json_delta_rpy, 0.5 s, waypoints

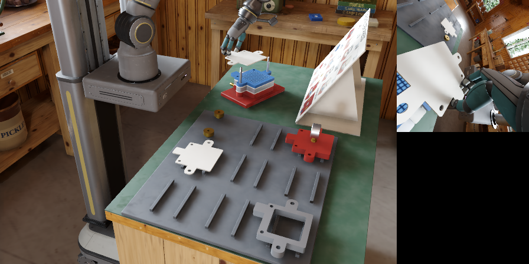R 344 141 150, -21 12 -97, -43 -90 -2, 23, tips 13 20 104, 18 54 105, 4 56 105. Base. Camera 721 -1069 657, -32 77 -55, 93 38 -1

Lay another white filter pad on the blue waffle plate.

{"arm": {"position": {"x": 18.9, "y": 40.4, "z": -12.3}, "rotation": {"roll": 0.7, "pitch": 0.4, "yaw": -2.5}, "grip": 0.10, "thumb": {"thumb_x": 0.8, "thumb_y": 12.2, "thumb_z": -3.0}, "index": {"index_x": -0.6, "index_y": -8.3, "index_z": -2.6}, "middle": {"middle_x": 0.5, "middle_y": -3.2, "middle_z": -0.9}}, "base": {"forward": 0.1, "left": 0.2, "turn_left": 0.0}}
